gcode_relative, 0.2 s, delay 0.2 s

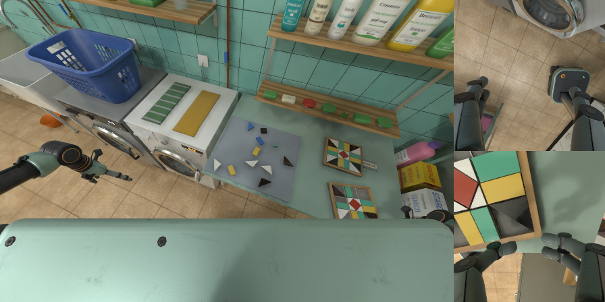R 154 -697 39, 0 0 -100, -31 -95 0, 35, tips 0 -27 130, 12 25 131, -12 25 131. L 346 511 157, 0 0 -100, 0 -100 0, 126, tips 0 75 145, 12 -74 147, -12 -74 147. Base. Camera 119 0 801, 50 0 -87, 0 -100 0

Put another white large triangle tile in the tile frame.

T1 G91 G1 X21.6 Y32.4 Z1.6 A-0.1 B0.0 C4.4 S38.1
T1 M100 (middle) 0.0 0.2 -0.9
T2 G91 G1 X-0.3 Y-0.3 Z0.3
